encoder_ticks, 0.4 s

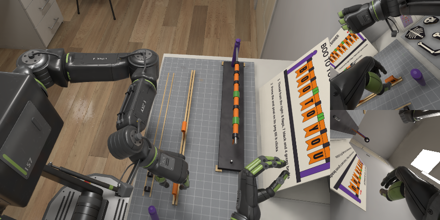R joints 71 9 -45 35 -31 54 5, 734 6 238, 83 55 12, -56 79 27, 6, tips 15 36 124, 21 58 125, 4 58 125, -13 58 122, -28 60 109. L joints 85 16 -80 105 50 -97 83, 485 -16 104, 0 0 -100, -100 -1 0, 15, tips 15 -26 124, 15 -68 125, 6 -43 74, -10 -40 66, -21 -39 60. Torso joints 379. Base. Camera 561 -283 844, -16 57 -81, 98 17 -7
2857,2147,1541,2446,1690,2663,2106,6,15,36,124,21,58,125,4,58,125,-13,58,122,-28,60,109,3012,2228,1141,3244,2614,941,2995,15,15,-26,124,15,-68,125,6,-43,74,-10,-40,66,-21,-39,60,379,0,0,2048

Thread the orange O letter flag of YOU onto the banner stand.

2855,2146,1542,2442,1690,2666,2101,7,15,36,125,21,57,126,4,58,125,-13,58,122,-27,60,109,2986,2235,1114,3248,2584,967,3008,15,15,-26,124,15,-67,125,6,-43,74,-10,-40,66,-21,-39,59,382,0,0,2048
